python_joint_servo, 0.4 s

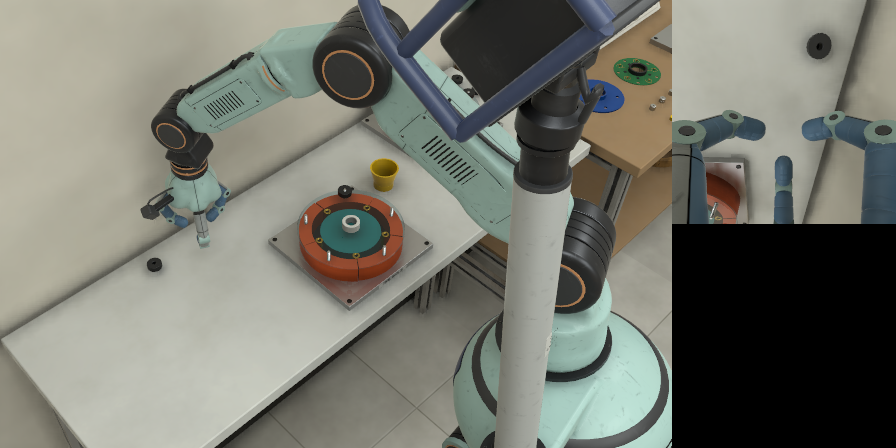R joints -13 40 83 -5 47 51, 565 128 914, 5 -3 -100, 82 -56 6, 38, tips 0 -27 132, 23 13 132, -24 13 132. Torso joints 288. Base. Camera -211 755 1932, 42 -55 -72, -79 -61 1
arm.servo_j([-0.235, 0.707, 1.449, -0.093, 0.823, 0.894])
arm.gripper.move(0.038)
arm.move_thumb(0.000, -0.027, 0.132)
arm.move_index(0.023, 0.013, 0.132)
arm.move_middle(-0.024, 0.013, 0.132)
torso.move(0.288)
base.move(0.000, 0.000, 0.000)

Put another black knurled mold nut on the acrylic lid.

arm.servo_j([-0.296, 0.818, 1.282, -0.094, 0.865, 0.674])
arm.gripper.move(0.039)
arm.move_index(0.024, 0.013, 0.132)
arm.move_middle(-0.024, 0.014, 0.133)
